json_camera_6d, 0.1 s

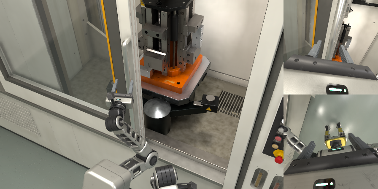R 80 388 1103, 5 70 71, 28 67 -69, 110. L -78 -51 1429, 16 -81 57, 98 8 -16, 59. Camera 2421, -5 -70 -71
{"right": {"position": [0.080, 0.388, 1.103], "rotation": [0.958, -0.237, 0.162, 0.282, 0.671, -0.686], "gripper": 0.110}, "left": {"position": [-0.078, -0.051, 1.429], "rotation": [-0.082, -0.584, -0.808, 0.984, 0.080, -0.157], "gripper": 0.059}}

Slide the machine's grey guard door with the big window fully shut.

{"right": {"position": [0.080, 0.388, 1.103], "rotation": [0.958, -0.237, 0.162, 0.282, 0.671, -0.686], "gripper": 0.110}, "left": {"position": [-0.071, -0.078, 1.448], "rotation": [-0.082, -0.583, -0.809, 0.984, 0.079, -0.157], "gripper": 0.059}}
